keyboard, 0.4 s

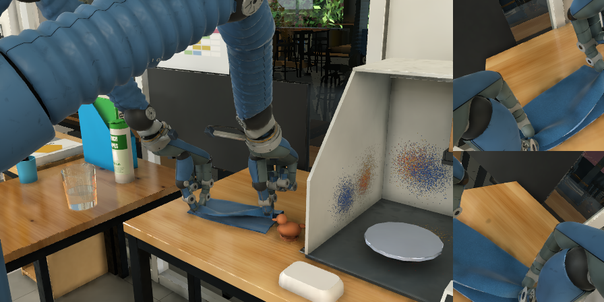R 102 526 1124, 2 100 -8, 45 6 89, 0, tips 27 62 197, 30 88 199, 11 72 101, -18 69 90. L -101 557 1222, 9 98 -16, -63 -7 -77, 0, tips 27 -60 196, 30 -90 197, 11 -70 117, -19 -65 104. Camera 585, -1 31 95, 100 3 0

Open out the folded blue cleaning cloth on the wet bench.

L> d3 w5 thumb -1 5 2 index -1 -5 2 middle 0 0 -6 ring 0 -1 -6
